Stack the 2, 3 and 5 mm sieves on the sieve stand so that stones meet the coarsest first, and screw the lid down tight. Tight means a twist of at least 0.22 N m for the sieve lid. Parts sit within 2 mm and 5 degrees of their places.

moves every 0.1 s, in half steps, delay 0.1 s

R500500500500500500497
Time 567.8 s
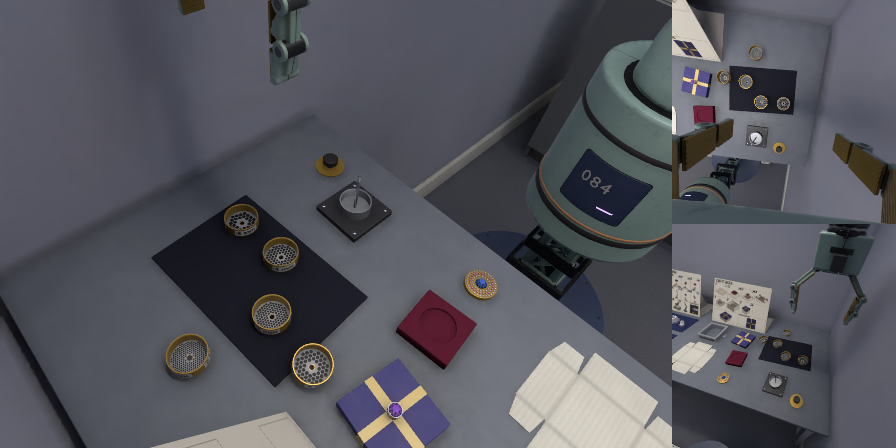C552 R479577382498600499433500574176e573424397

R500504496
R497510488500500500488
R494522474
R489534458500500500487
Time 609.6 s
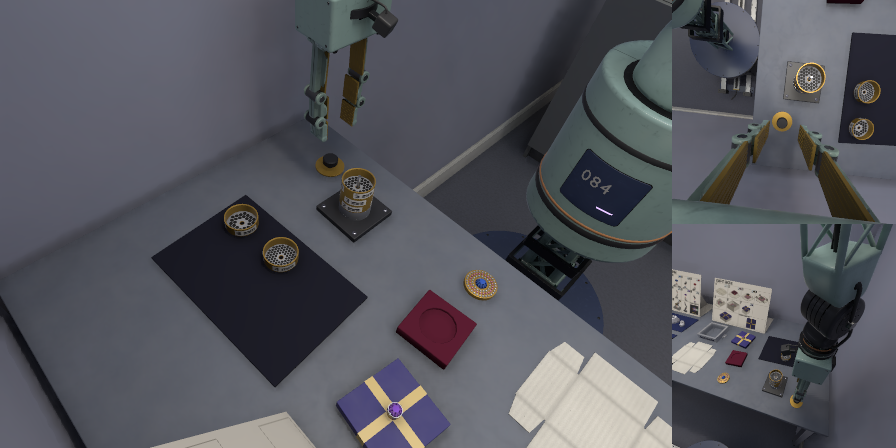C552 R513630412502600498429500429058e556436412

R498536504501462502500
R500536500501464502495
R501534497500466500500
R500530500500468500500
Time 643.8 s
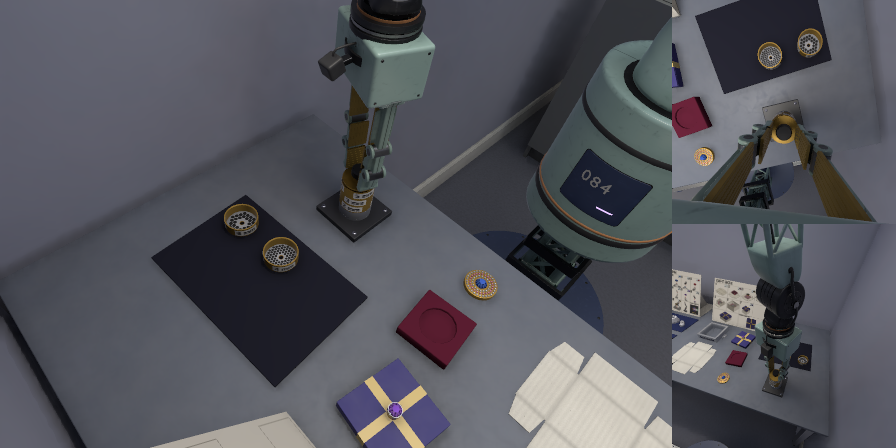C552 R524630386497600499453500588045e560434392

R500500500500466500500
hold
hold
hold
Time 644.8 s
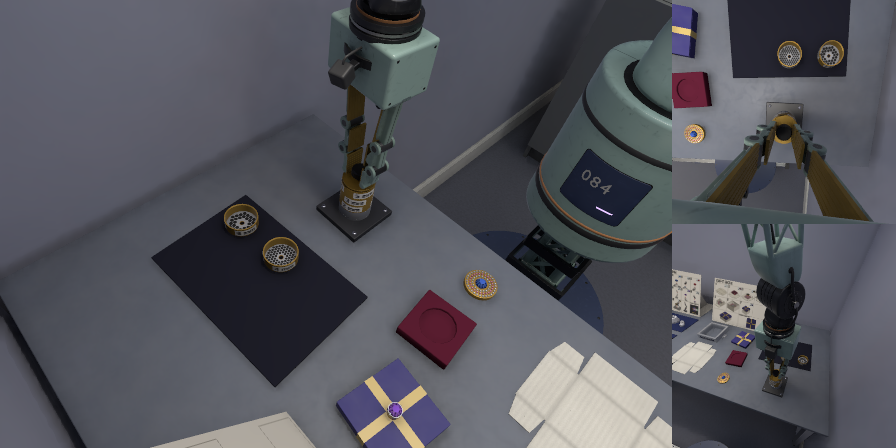C552 R524630386498600498440500580029e560434392

hold
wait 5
R500500500500512500500
R500500500500538500500
R500500500500560500500
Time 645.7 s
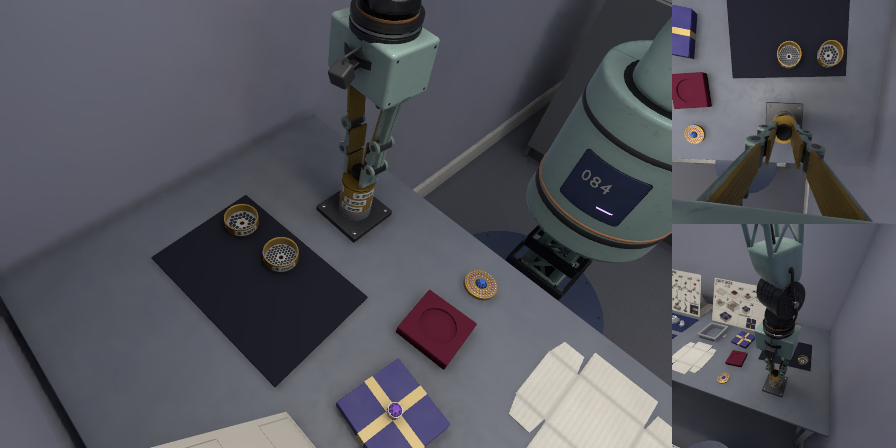C552 R524630386498600498442500582028e560434392

R500500500500570500500
R500500500500572500500
R500500500500572500500
R500500500500572500500
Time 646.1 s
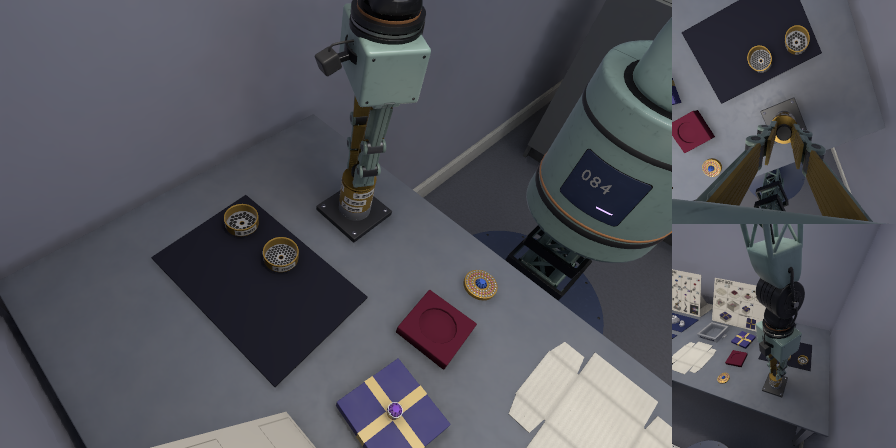C552 R524630386497600500486500599028e560434392

R500500500500572500500
R500500500500572500500
R500500500500570500500
R500500500500570500500
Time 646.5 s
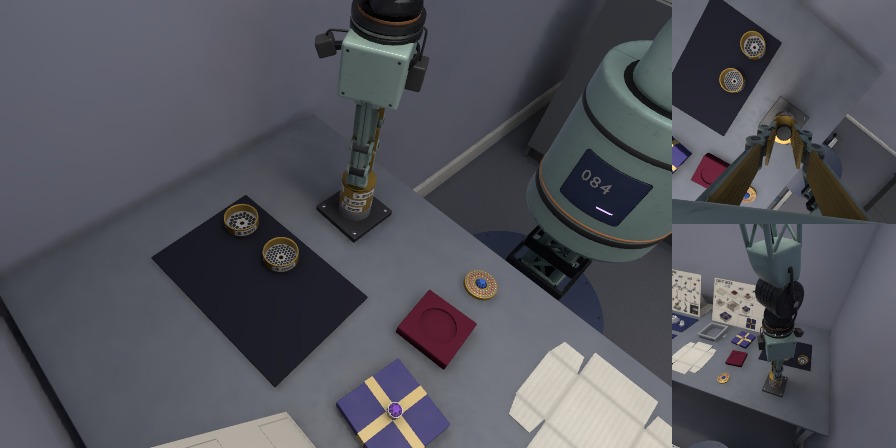C552 R525630385497600501538500593028e560434392

R500500500500572500500
R500500500500572500500
R500500500500572500500
R500500500500572500500
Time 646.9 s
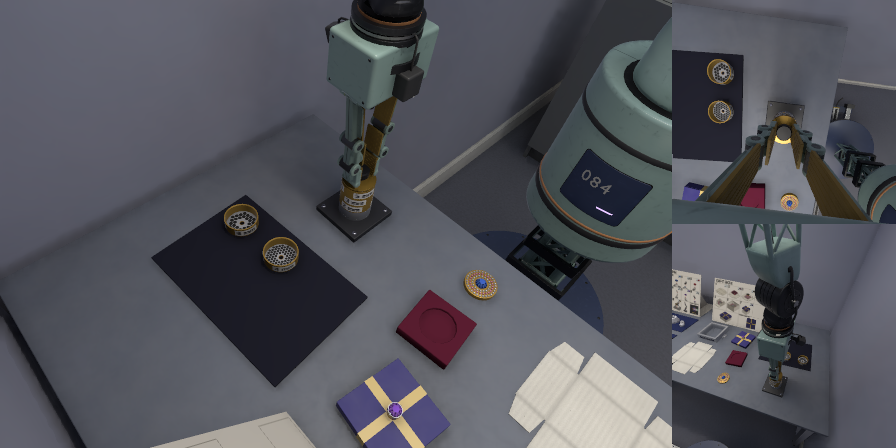C552 R525630385498600502583500556028e560434391

R500500500500570500500
R500502500500570500500
R500502500500572500500
R500502500500572500500
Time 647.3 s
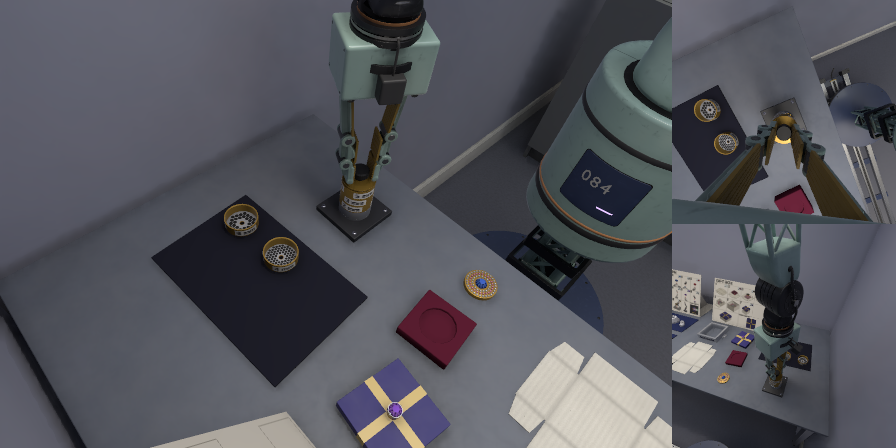C552 R525630385500600503599500514028e560434391

R502500499500570500500
R502500499500570500500
R502500499500572500500
R500500500500564500500
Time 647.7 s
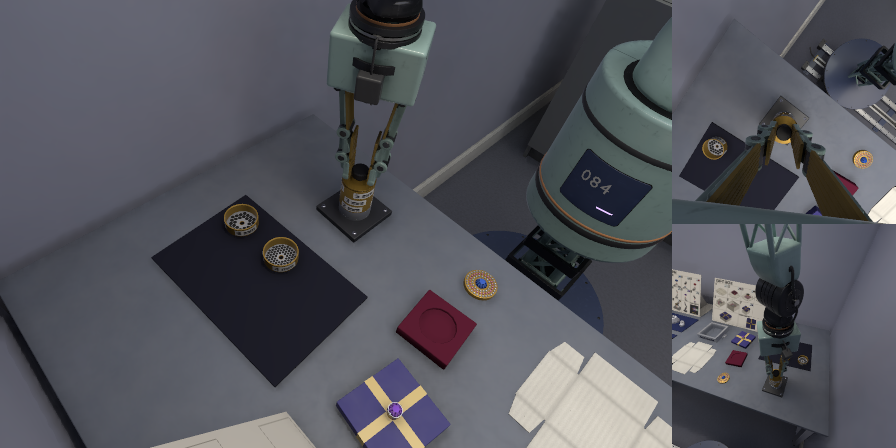C552 R525630384501600503593500463028e560434391

R500500500500536500500
hold
hold
R500500500500500500516
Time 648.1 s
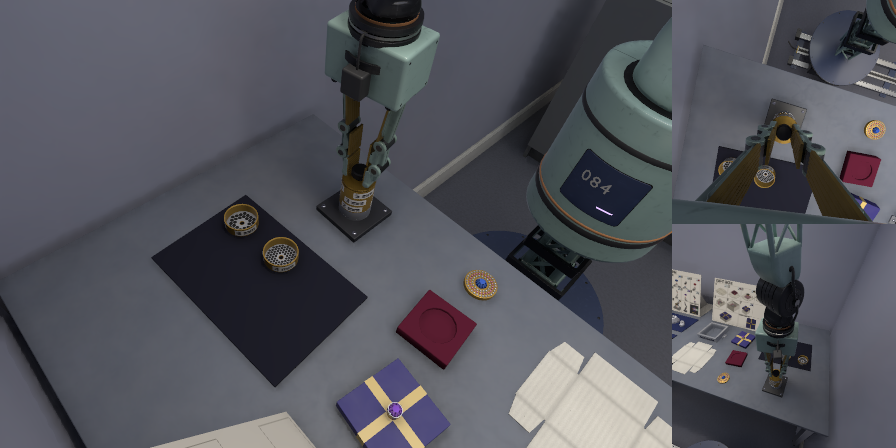C552 R524630384502600502578500437028e560434391

hold
hold
hold
hold
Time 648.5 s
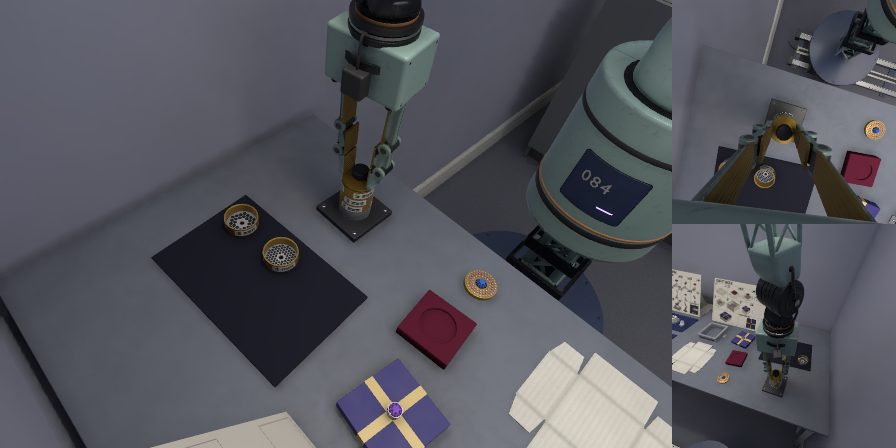C552 R524630384502600502578500437045e560434391

hold
R500500500500500500460
R500500500500500500460
R500500500500500500460
R500500500500500500467
hold
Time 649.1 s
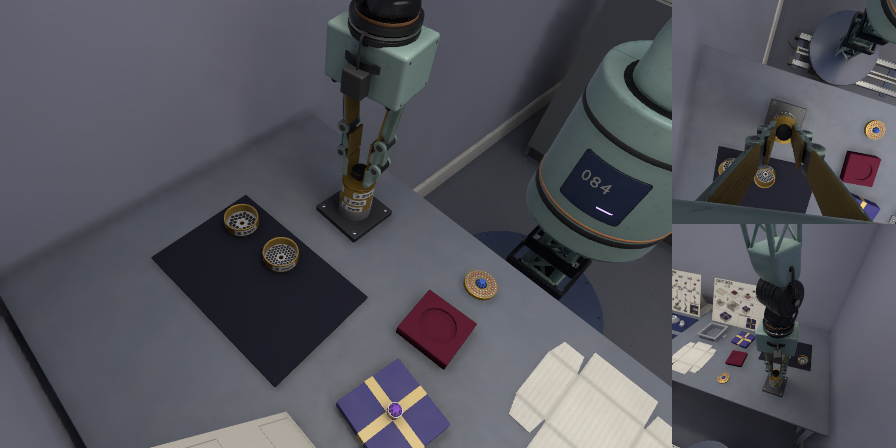C552 R524630384502600502578500437029e560434391

hold
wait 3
R500500500500500500516
hold
hold
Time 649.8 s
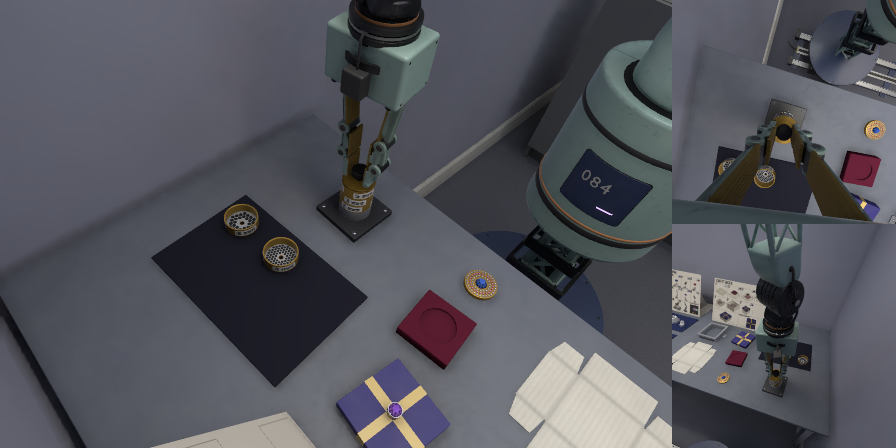C552 R524630384502600502578500437040e560435391

hold
hold
hold
R500500500500492500500
R500500500500466500500
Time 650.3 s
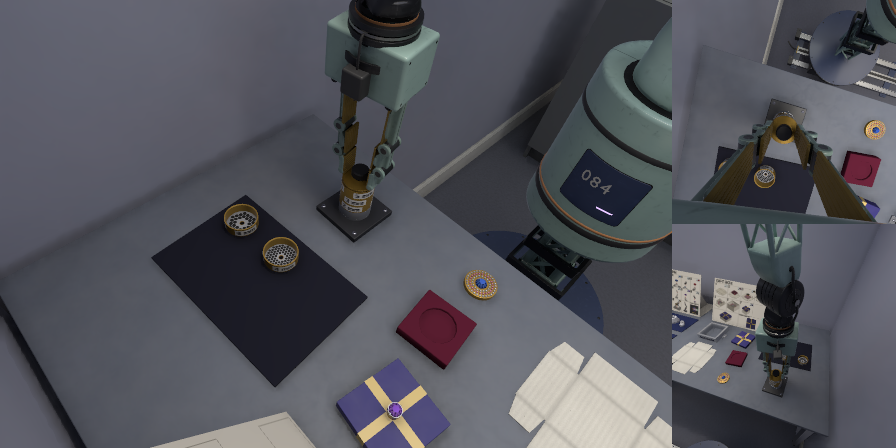C552 R524630384502600502578500437045e560434391

R500500500500440500500
R500500500500428500500
R500500500499426498500
R500500500499428498500
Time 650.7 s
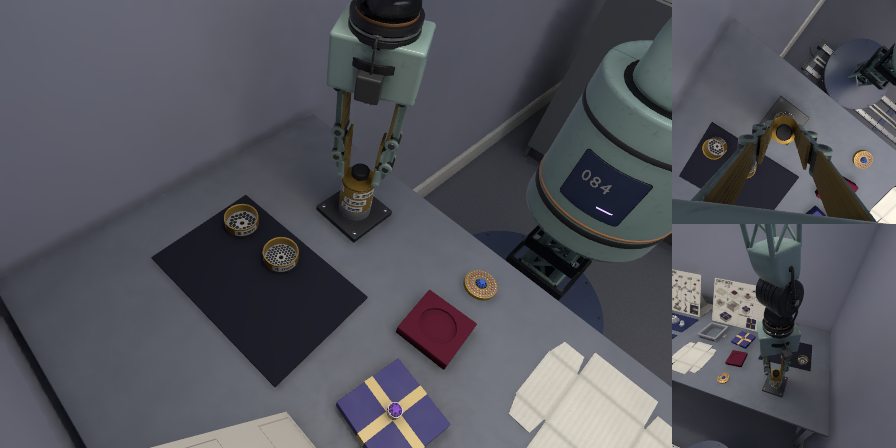C552 R525630385501600503598500482045e560434391

R500500500500428500500
R500500500500428500500
R500500500500428500500
R500500500500428500500
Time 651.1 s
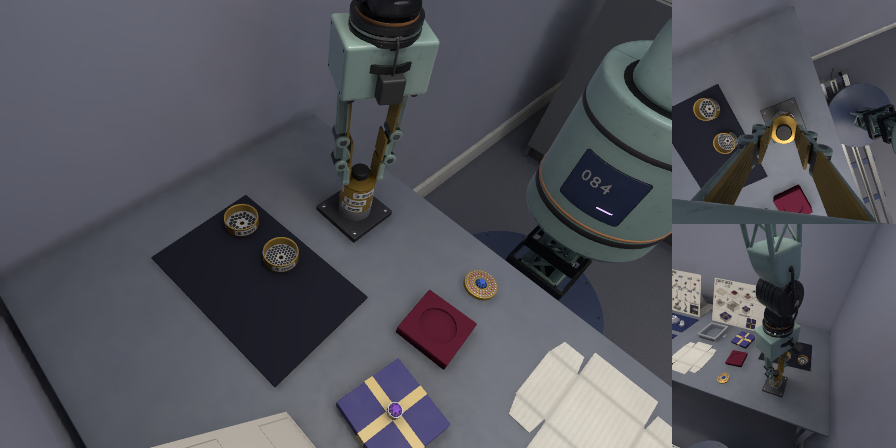C552 R525630385500600503596499528045e560434391

R500500500500428500500
R500500500499428498500
R500500500499430498500
R500500500500428500500
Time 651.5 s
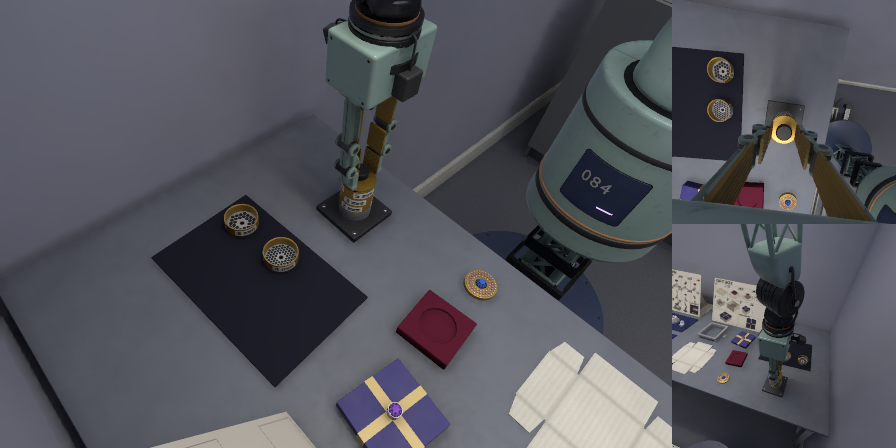C552 R525630385499600502569499572045e560434391

R500500500500428500500
R500500500500428500500
R501500502500428500500
R501500502500428500500
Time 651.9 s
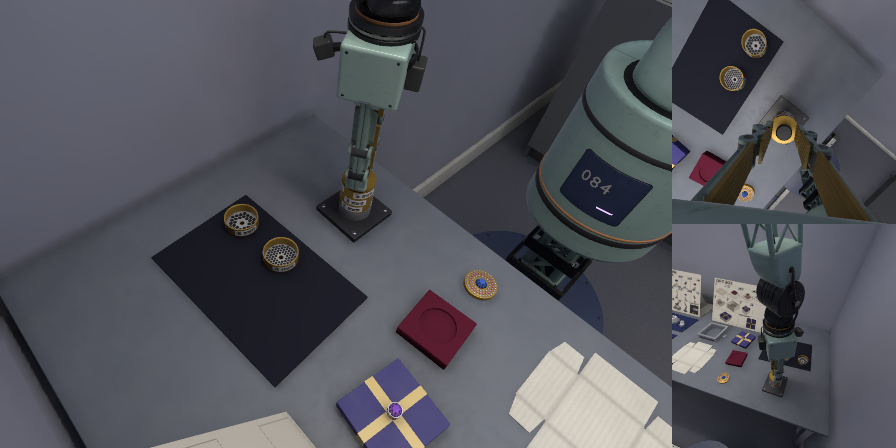C552 R525630385498600501523499597045e560434391

R500500500502430499500
R499500498502428499500
R499500498500428500500
R500500500499428498500
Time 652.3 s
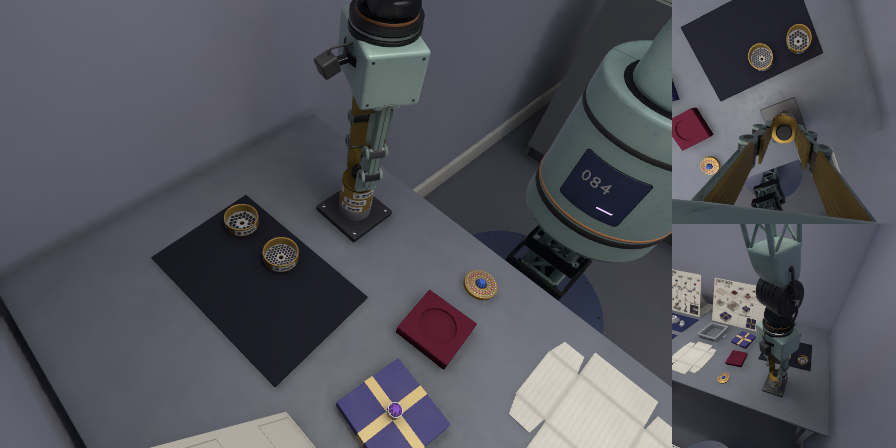C552 R524630385498600501471499596045e560434391

R501500502499430498500
R500500500500430500500
R498500501500442500500
R500500500500468500500
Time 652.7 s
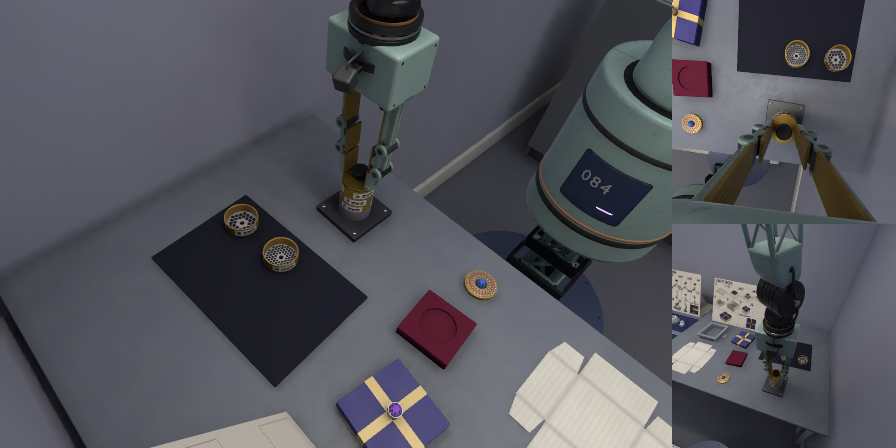C552 R524630386499600499428499569045e560435391

R500500500
hold
hold
hold
R500500500500500500460
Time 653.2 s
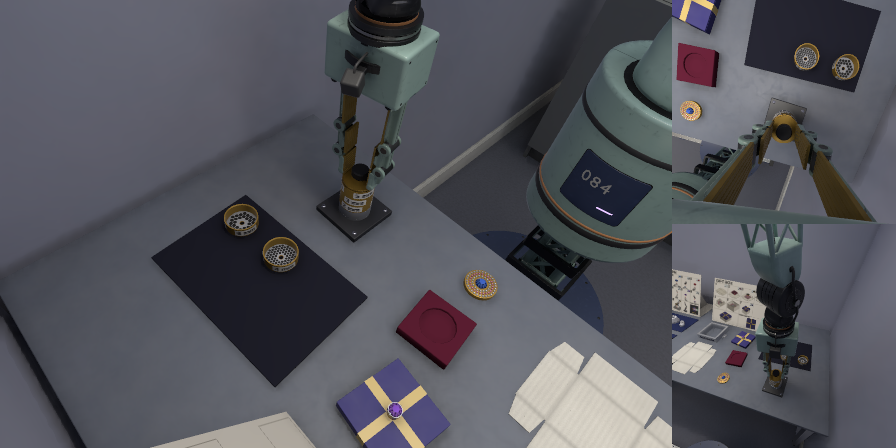C552 R524630386499600499422500563045e560434391

R500500500500500500460
R500500500500500500460
R500500500500500500460
hold
hold
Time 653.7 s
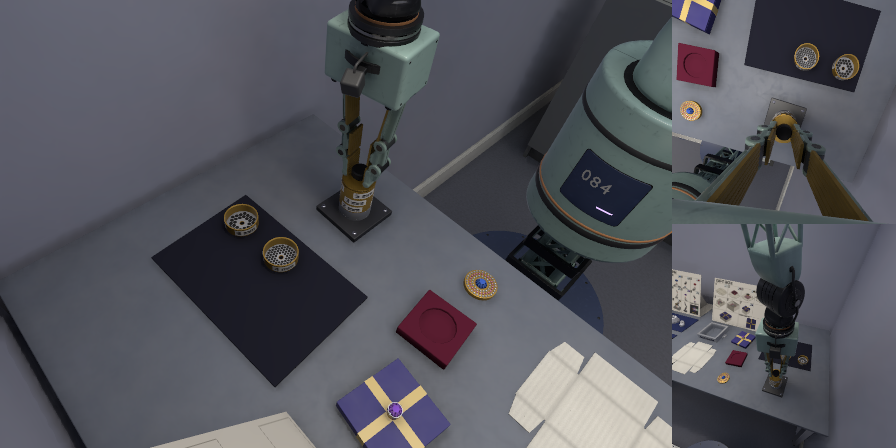C552 R524630386499600499422500563028e560434391

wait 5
R500500500500506500500
R500500500500518500500
R500500500500528500500
R500500500500532500500
